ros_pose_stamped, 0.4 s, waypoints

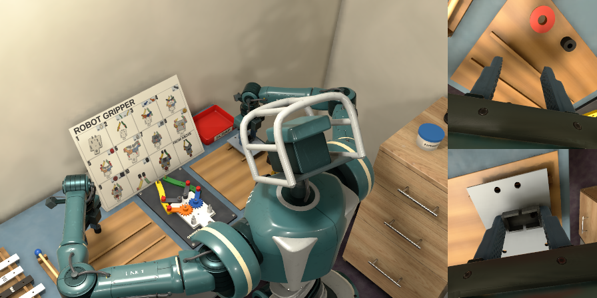R 511 -335 47, 0 0 -100, 1 -100 0, 46. L 479 337 108, 0 0 -100, 51 -86 0, 52. Base. Camera -429 694 1386, 51 -49 -71, -67 -74 3
right_pose: {position: {x: 0.5110, y: -0.3353, z: 0.0470}, orientation: {x: -1.000, y: -0.007, z: -0.001, w: 0.000}}
right_gripper: {position: 0.0462}
left_pose: {position: {x: 0.4793, y: 0.3370, z: 0.1080}, orientation: {x: -0.965, y: -0.264, z: 0.002, w: 0.001}}
left_gripper: {position: 0.0523}
base: {forward: 0.0000, left: 0.0000, turn_left: 0.000}

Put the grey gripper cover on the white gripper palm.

right_pose: {position: {x: 0.4961, y: -0.2753, z: 0.0911}, orientation: {x: -1.000, y: -0.007, z: 0.000, w: 0.000}}
right_gripper: {position: 0.0367}
left_pose: {position: {x: 0.4792, y: 0.3372, z: 0.1080}, orientation: {x: -0.965, y: -0.264, z: 0.002, w: 0.001}}
base: {forward: 0.0000, left: 0.0002, turn_left: 0.000}
